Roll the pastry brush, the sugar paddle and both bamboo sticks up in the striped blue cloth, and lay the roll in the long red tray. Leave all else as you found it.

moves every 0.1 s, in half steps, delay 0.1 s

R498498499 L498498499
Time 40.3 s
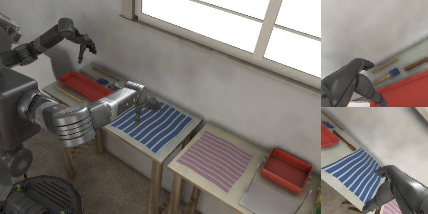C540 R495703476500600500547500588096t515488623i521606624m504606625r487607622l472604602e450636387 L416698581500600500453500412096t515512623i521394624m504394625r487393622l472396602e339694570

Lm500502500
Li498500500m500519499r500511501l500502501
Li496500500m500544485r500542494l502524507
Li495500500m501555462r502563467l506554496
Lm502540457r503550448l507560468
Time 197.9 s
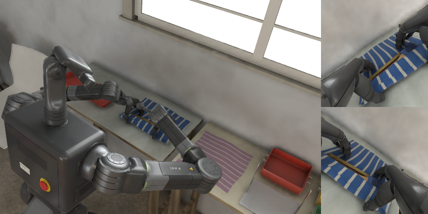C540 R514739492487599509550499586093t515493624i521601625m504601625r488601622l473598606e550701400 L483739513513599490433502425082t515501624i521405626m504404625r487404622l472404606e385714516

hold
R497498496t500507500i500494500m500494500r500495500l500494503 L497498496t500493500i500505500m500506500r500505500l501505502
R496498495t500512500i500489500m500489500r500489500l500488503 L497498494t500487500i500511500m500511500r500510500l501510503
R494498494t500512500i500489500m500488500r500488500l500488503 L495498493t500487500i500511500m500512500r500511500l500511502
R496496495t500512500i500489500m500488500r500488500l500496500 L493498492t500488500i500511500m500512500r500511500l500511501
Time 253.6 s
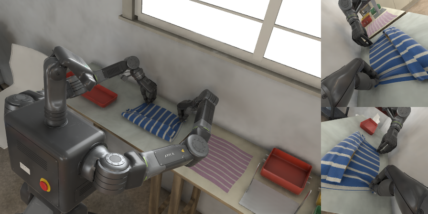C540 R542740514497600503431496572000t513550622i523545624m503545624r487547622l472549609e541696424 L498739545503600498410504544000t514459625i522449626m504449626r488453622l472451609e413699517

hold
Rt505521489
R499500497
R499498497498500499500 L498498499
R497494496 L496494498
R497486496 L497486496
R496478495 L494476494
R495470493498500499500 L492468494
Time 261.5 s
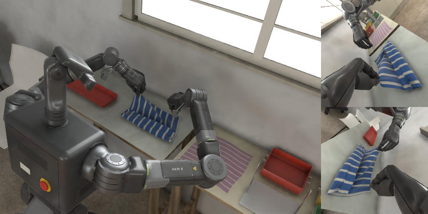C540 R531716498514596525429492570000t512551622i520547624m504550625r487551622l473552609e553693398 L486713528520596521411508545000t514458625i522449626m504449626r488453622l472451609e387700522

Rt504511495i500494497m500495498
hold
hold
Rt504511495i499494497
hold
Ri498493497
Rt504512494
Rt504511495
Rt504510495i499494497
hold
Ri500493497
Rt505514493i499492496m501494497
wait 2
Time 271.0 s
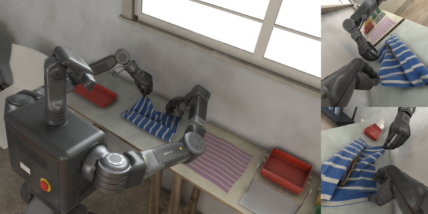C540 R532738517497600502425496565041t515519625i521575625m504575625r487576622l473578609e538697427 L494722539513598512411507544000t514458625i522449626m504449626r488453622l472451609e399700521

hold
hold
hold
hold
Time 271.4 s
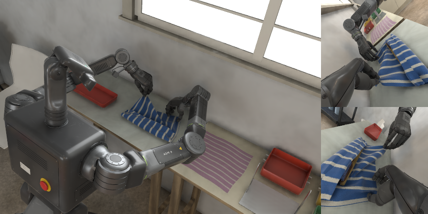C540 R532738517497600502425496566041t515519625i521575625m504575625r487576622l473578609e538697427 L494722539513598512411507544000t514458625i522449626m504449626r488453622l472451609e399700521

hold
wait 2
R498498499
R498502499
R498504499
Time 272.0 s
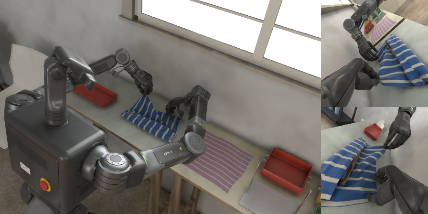C540 R532738517497600502425496566041t515519625i521575625m504575625r487576622l473578609e538697427 L494722539513598512411507544000t514458625i522449626m504449626r488453622l472451609e399700521

R497506496
R497504496
R499506497
Rt500499500
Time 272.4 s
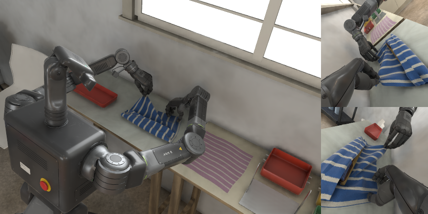C540 R532739517497600502425496565042t515519624i521575625m504575625r487576622l473578609e538697427 L494722539513598512411507544000t514458625i522449626m504449626r488453622l472451609e399700521

hold
Rt500499500
hold
R499506497500500500500
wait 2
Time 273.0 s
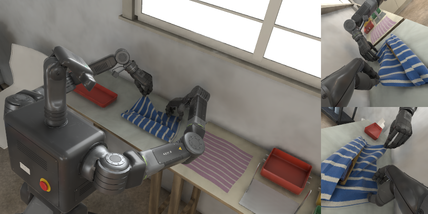C540 R532739517497600502425497566042t515519624i521575625m504575625r487576622l473578609e538697427 L494722539513598512411507544000t514458625i522449626m504449626r488453622l472451609e399700521

Rt500502500i500496500m500497500r500496500l500496500
Rt500504500i500495500m500495500r500495500l500494500
Ri500495500r500495500l500494500
Rt500504500i500495500m500495500r500495500l500495500
Rt500504500i500495500m500495500r500495500l500495500
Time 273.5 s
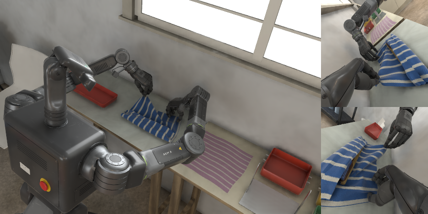C540 R532739517497600502425497566036t515520624i521571625m504571625r487571622l472572609e538697427 L494722539513598512411507544000t514458625i522449626m504449626r488453622l472451609e399700521

R496504498t500505500i500495500m500495500r500495500l500495500
Ri500495500m500495500r500495500l500495500
Rt500505500i500495500m500495500r500495500l500495500
Rt500506500i500494500m500495500r500495500l500495500
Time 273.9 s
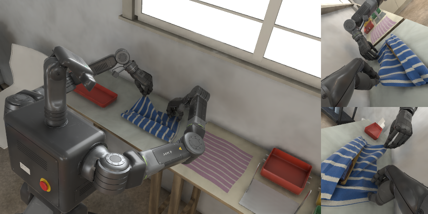C540 R532739517497600502425497566028t515522624i521565626m504565625r487565622l472566609e538697427 L494722539513598512411507544000t514458625i522449626m504449626r488453622l472451609e399700521

Rt500506500i500494500m500495500r500495500l500495500
Rt500506500i500494500m500495500r500495500l500495500
Rt500507500i500494500m500495500r500494500l500495500
Rt500507500i500494500m500495500r500494500l500495500
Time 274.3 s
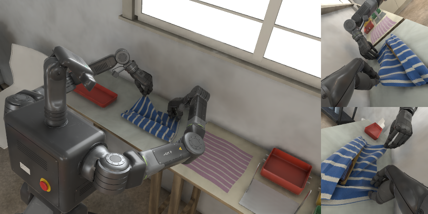C540 R532739517497600502425497566017t515526625i521557626m504558625r487558622l472560609e538697427 L494722539513598512411507544000t514458625i522449626m504449626r488453622l472451609e399700521

Rt500507499i500494499m500495500r500494500l500495500
R498506499t500508500i500493499m500495500r500494500l501495500
Rt501507500m500495500r500494500l501495500
Rt500507500m500495500l500495500
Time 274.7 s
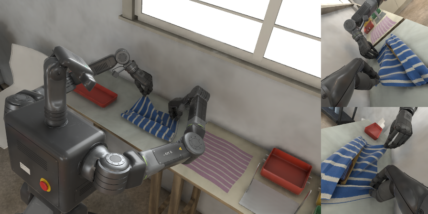C540 R532739517497600502425497566004t515532625i521550625m504552625r487551622l472553609e538697427 L494722539513598512411507544000t514458625i522449626m504449626r488453622l472451609e399700521

Rt500509499m500496500l500497500
Rt500509499
R496504498i499500500
Rt501510497i499496499m501497499
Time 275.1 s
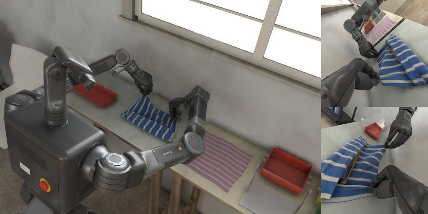C540 R532739517497600502425497566000t515536626i522549625m504548626r487547622l472549609e538697427 L494722539513598512411507544000t514458625i522449626m504449626r488453622l472451609e399700521

Rt501514495i499493497m501496498
Rt501515495i499492497m501495498
R499506497
hold
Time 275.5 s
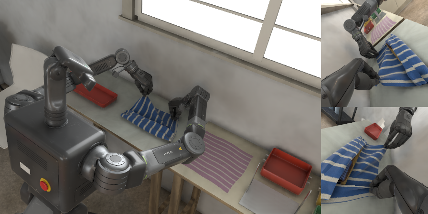C540 R532739517497600502425496566000t514537625i521548625m504548626r487547622l472549609e538697427 L494722539513598512411507544000t514458625i522449626m504449626r488453622l472451609e399700521

hold
hold
hold
hold
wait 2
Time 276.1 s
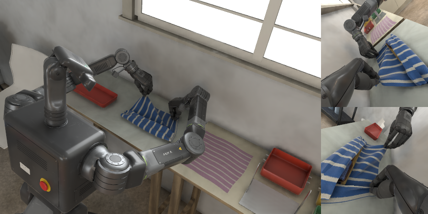C540 R532739517497600502425496566000t515537626i521549625m504548626r487547622l472549609e538697427 L494722539513598512411507544000t514458625i522449626m504449626r488453622l472451609e399700521

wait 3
Rt502518494i499492497m500495497
R499504497t503524491i499489495m500494496
R499498497t503525490i499488495
R500490496i498488495
R498480495
R498472492
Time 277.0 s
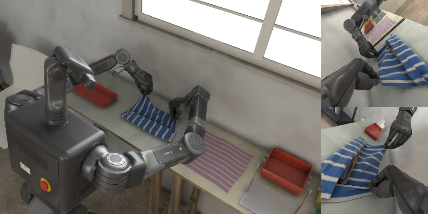C540 R532738516497600502425497566000t515540625i524548625m504548626r487547622l472549609e538697427 L494722539513598512411507544000t514458625i522449626m504449626r488453622l472451609e399700521

R498470492m501493497
R498472490
R499482493
hold
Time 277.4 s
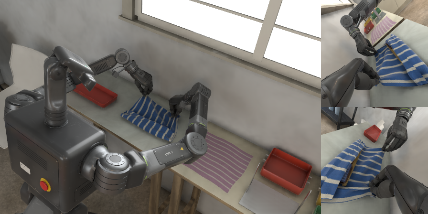C540 R532733515497600502425496566000t514540625i523548625m503548626r487547622l472549609e540695426 L494722539513598512411507544000t514458625i522449626m504449626r488453622l472451609e399700521

hold
R498498499
hold
R497496496501500498500 L497496496
R497494494504500497500 L496494495503500499500
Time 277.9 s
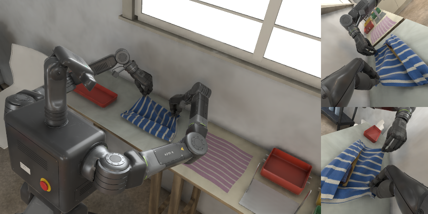C540 R532733515497600502425496566000t514540625i523548625m503547626r487547622l472549609e540695425 L494722539513598512411507544000t514458625i522449626m504449626r488453622l472451609e399700521

R496490491506502497500 L493490492506500497500
R494486490508502493500 L492490489508500493500
R494484486511502492500 L491486486511500492500
R493482483515502490500 L490486485511500492500
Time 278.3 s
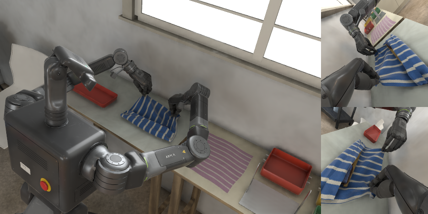C540 R531731514501600507425496566000t514540625i523548625m503548626r487547622l472549609e542696422 L493720538516597516411507545000t514458625i522449626m504449626r488453622l472451609e396700521

R492480480516502491500 L488484485514500491500
R490476481517502489500 L487484482515500490500
R491476482517502489500 L486482484515500488500
R491474482517504489500 L485484481513502489500
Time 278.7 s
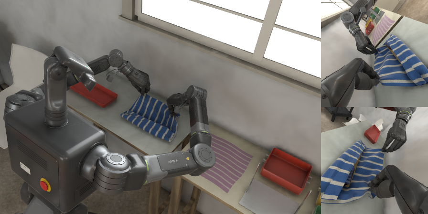C540 R530727511508598518426494567000t514540625i523548625m503548626r487547622l472549609e546697414 L491717535522594526411509545000t514458625i522449626m504449626r488453622l472451609e391702521

R491476482515504488500 L484488483513502489500
R491476482515502488500e514494465 L485490481515500490500
R491478482517502489500 L486492484515500490500
R491480482517502489500 L487490482515500490500
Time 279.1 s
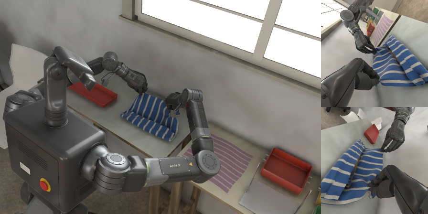C540 R529723508516594528426493567000t515540625i523548625m503548626r487547622l472549609e549697407 L488715532529589534412511546000t514458625i522449626m504449626r488453622l472451609e385704521

R489488483515502488500 L487492482515500490500
R488490485515500488500 L488492480515500490500
R488492485517500489500 L487494482515500490500
R489492483517500489500 L487494482515500490500
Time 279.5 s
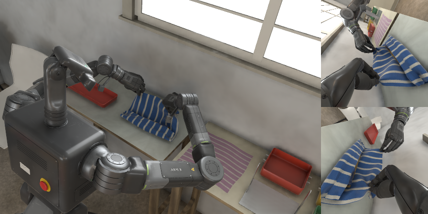C540 R528720505524589539426491567000t515540625i523549625m503548626r487547622l472549609e551698400 L486713529535583543413512548000t514458625i522449626m504449626r488453622l472451609e379705520

R488492485518500487500 L485494481515500490500
R488492485516500486500 L483492480515500488500e469504495
R489494483515500488500 L482496479515500488500
R489492483515500488500 L480498478513500489500
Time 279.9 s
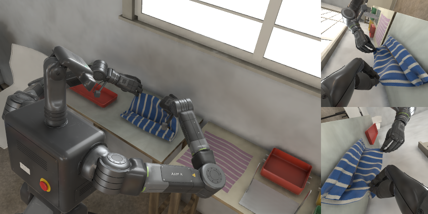C540 R526719503532581549426489566000t515540625i523549625m503548626r487547622l472549609e552700394 L484712526541575552414514549000t514458625i522449626m504449626r488453622l472451609e374707519

R485496481518500487500 L482500475513500489500
R482496479518500487500 L484498475515500490500
R482498475515500488500 L484500475516500491500
R482496475515500488500 L482500475515500490500
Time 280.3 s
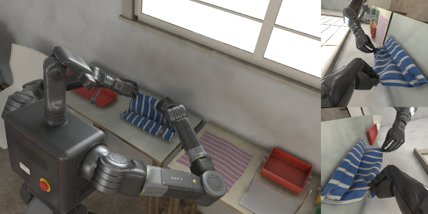C540 R523718499538572558425488565000t515540625i523549625m503548626r487547622l472549609e552702388 L481712522546567558415515550000t514458625i522449626m504449626r488453622l472451609e368710517

R481498476515500488500 L480502474515502490500
R479500475516500486500 L478504473513500489500
R479498471516500486500 L477506470513500489500
R478498468517500489500 L475508466512500490500
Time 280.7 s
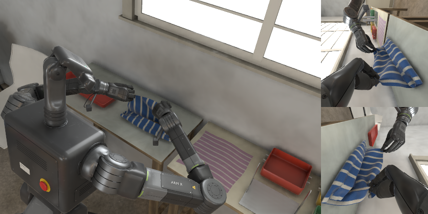C540 R520717495544562565424487563000t515541624i523549625m503548626r487547622l472549609e552705382 L477713517551557564416516552000t514458625i522449626m504449626r488453622l472451609e362713514

R476498465517500489500 L475510466514500491500
R472502463515500488500 L475512466513500493500
R472504463513500489500 L477516470510500494500
R471508464509500491500 L479520475507500495500
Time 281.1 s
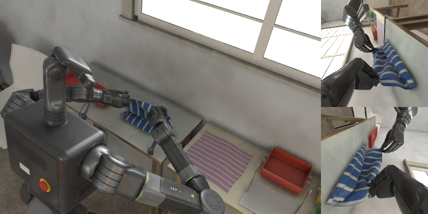C540 R515717488548550572423486562000t515541624i523549625m503548626r487547622l472549609e550709374 L473715510554549569417516554000t514458625i522449626m504449626r488453622l472451609e356717509

R471514464507500495500 L481524476505500496500
R473518465506500497500 L479524475505500496500
R477520467504500497500 L483524477
R481522472504500497500 L485524481
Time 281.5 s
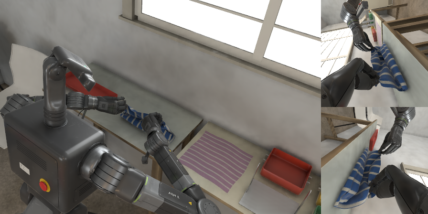C540 R510720481550545574422486561000t515541624i523549625m503548626r487547622l472549609e547713368 L469719506556544570418517554000t514458625i522449626m504449626r488453622l472451609e351721504

R484522478 L490522485
R490520485 L491520486
R492514489 L494512490
R495510493 L497508494
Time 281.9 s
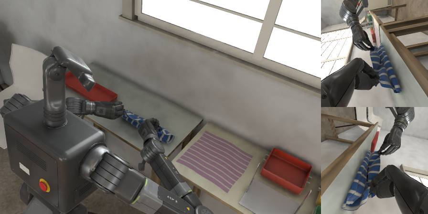C540 R508724477550544575422486561000t515541624i523549625m503548626r487547622l472549609e545716363 L467724503555544570418517554000t514458625i522449626m504449626r488453622l472451609e348723500

hold
hold
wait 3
R498502499 L499502497
R497506496 L497504496
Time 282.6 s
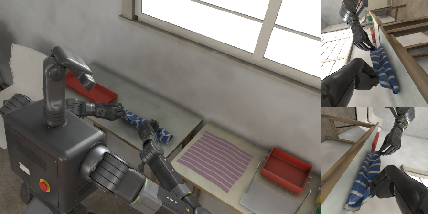C540 R507725477550544575422486561000t515541624i523549625m503548626r487547622l472549609e544717362 L467725502555544570418517554000t514458625i522449626m504449626r488453622l472451609e347724499

R495510493501500498500 L495510493503500499500
R494510490 L493512492
R494516490501500498500 L494518490
R494520490501500498500 L494522490501500498500
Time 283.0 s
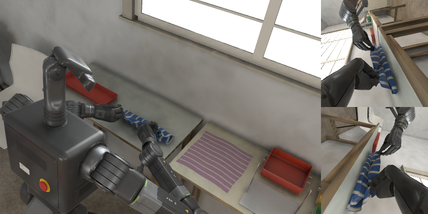C540 R507727476550543575422486561000t515541624i523549625m503548626r487547622l472549609e543718360 L466727501556543571418517554000t514458625i522449626m504449626r488453622l472451609e346725497

R496524491 L494528490501500498500
R497522494 L493528492
R497520496 L494522494
R496516498 L496518495
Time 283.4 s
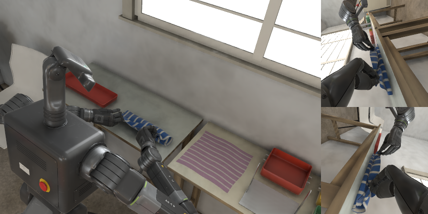C540 R506732474551543575422486561000t515541624i523549625m503548626r487547622l472549609e541720358 L465732499556542571418517554000t514458625i522449626m504449626r488453622l472451609e344728493

R496512498 L496512498
R498508499 L496508498
hold
hold
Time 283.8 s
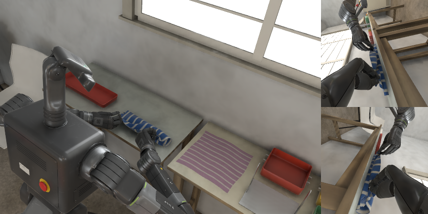C540 R505735474551542575422486561000t515541624i523549625m503548626r487547622l472549609e540721357 L464735499556542571418517554000t514458625i522449626m504449626r488453622l472451609e342728491

hold
hold
R502498496t502518493i497491496m501496497r500503500l499502501 L497500501t504474488i498515493m500506496r499498500l500498500
R505498496t501503498i499506501m500509500r500508500l498510502 Lt502493496i499498500m500495499r499492500l498490501
R507498495t501485500i500518502m500520500r498523500l499522501 L495500502t501515500i498484501m500481501r499474502l499478501
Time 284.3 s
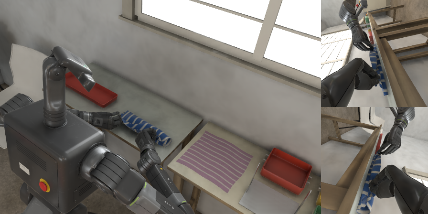C540 R506735474551543575422486561000t515541624i523549625m503548626r487547622l472549609e540721356 L464735499556542571418517554000t515458625i524449626m504449626r488453622l472450609e342728491

R507498495t501479500i500524500m501522500r499524500l501523499 L494498503t500524500i496478500m500478500r500475500l500478500
R506498492t501479500i499521498m501514498r501517500l501514499 Lt501526501i498484498m500482500l501487499
R506498494t500489500i499511498m501509499r502508500l502508499 L496496503t500513500i499489499m500492499l502492499
Rt500497500l501504499 Li499495500m500498500
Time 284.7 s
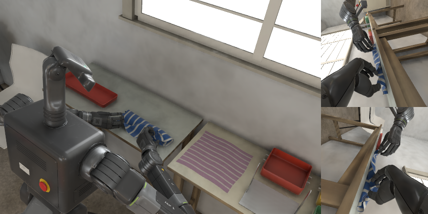C540 R507735472551543575422486561033t515523624i522571626m504570626r486572622l472573610e540719355 L463735500556542571418517554033t515477624i522430626m504427625r487427622l471428610e341727491

hold
hold
hold
hold
hold
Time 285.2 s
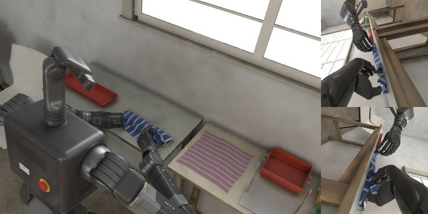C540 R508735472551543575422486561040t515519624i521574625m504574625r488575622l473577609e540719354 L463735500556542571418517554041t515481624i521425626m504425625r487425622l473423610e340727491

L499500502
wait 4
R498496499499500502500 L499496497
R496490495498500504500 L496492495496500503500
R494482490496502507500 L494484494493500505500
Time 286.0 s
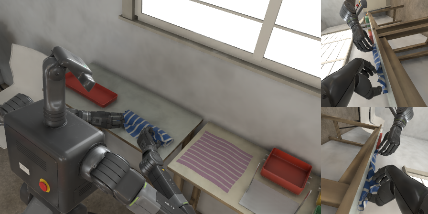C540 R507734472550543575422486561040t515519624i521574625m504574625r488575622l473577609e540719354 L463734500556543571418517554041t515481624i521425626m504425625r487425622l473423610e340727491

R493476487493502510500 L492482494490500506500
R493474487491502513500 L495486497
R496482491 L496494498496500503500
R500492496497500505500
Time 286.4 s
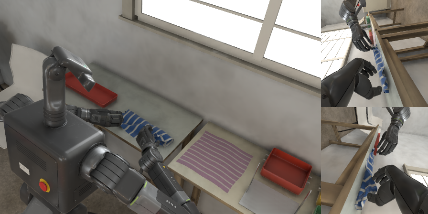C540 R506730470548550572424484562040t515519624i521574625m504574625r488575622l473577609e542715355 L462732499554548569417517553041t515481624i521425626m504425625r487425622l473423610e340724494

R500498500
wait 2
L500498500
hold
R503500499 L502496501
R507502495 L503494504497500501500
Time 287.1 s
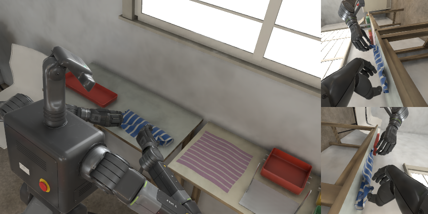C540 R506730469547551572424483562040t515519624i521574625m504574625r488575622l473577609e543714355 L462732499554548569417517553041t515481624i521425626m504425625r487425622l473423610e341724494

R515504492497500501500 L503492506496498503500
R524508490496502503500 L504488509493498505500
R532512487495502504500 L508486511490498506500
R534516482495500504500 L509484514488498505500
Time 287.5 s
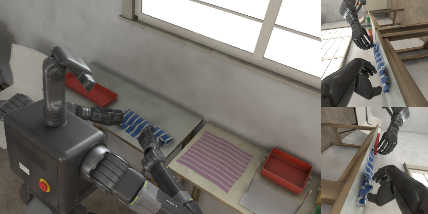C540 R509731468547552571424483563040t515519624i521574625m504574625r488575622l473577609e544711352 L462731500553551568416517552041t515481624i521425626m504425625r487425622l473423610e342723496

R535514480495500504500 L509484514488498505500
R531514480496500503500 L507484513488498505500
R525510484496500503500 L506484510491500504500
R517508489 L503488506494500503500
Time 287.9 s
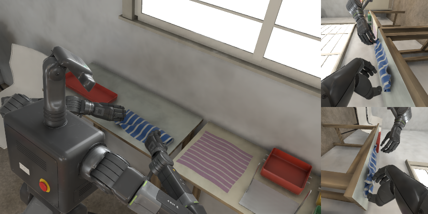C540 R516734465546556569425483564040t515519624i521574625m504574625r488575622l473577609e545704346 L464728502550558564415518550041t515481624i521425626m504425625r487425622l473423610e346721501

R513504493497500501500 L500492504496500503500
hold
hold
hold
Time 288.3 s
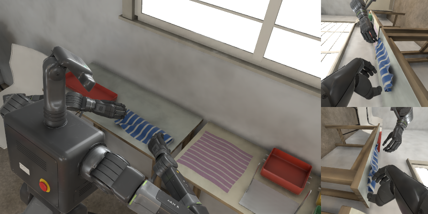C540 R518736463545557568425484564040t515519624i521574625m504574625r488575622l473577609e545700344 L464727503549561562415518549041t515481624i521425626m504425625r487425622l473423610e347719503

R500492500499502502500t500497500i500503500m500503500r500503500l500503500 L502498501497498501500t500502500i500498500m500498500r500497500l500497500
R500484500497502505500t500492500i500508500m500508500r500508500l500508500 L504496502494496499500t500508500i500492500m500492500r500492500l500492500
R502472501496504512500t500487500i500513500m500513500r500513500l500513500 L506492506489494499500t500513500i500487500m500487500r500487500l500487499
R503462504493506517500t500483500i500516500m500516500r500516500l500514498 L505490507485492499500t500516500i500484500m500484500r501484500l500486498
